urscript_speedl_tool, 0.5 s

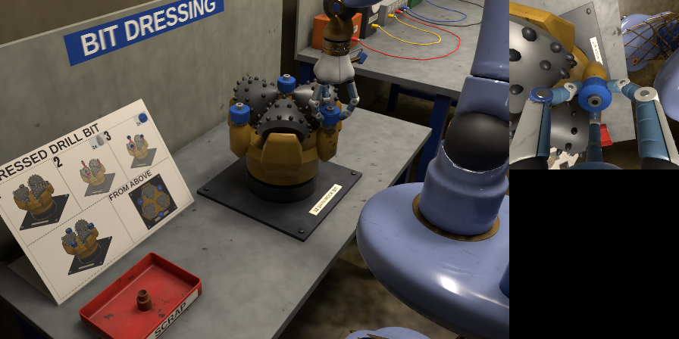R 177 493 960, 0 100 0, 13 0 -99, 40, tips 0 -27 146, 25 14 146, -24 15 146. Base. Camera 758, 0 56 83, 100 0 0

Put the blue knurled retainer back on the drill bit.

speedl(in_tool([0.001, 0.000, -0.001, -0.01, 0.00, 2.07]), a=5)
rq_move(208)
set_thumb([0.000, 0.000, 0.000])
set_index([0.000, 0.000, 0.000])
set_middle([-0.002, -0.002, 0.001])
set_base([0.000, 0.000, 0.000])
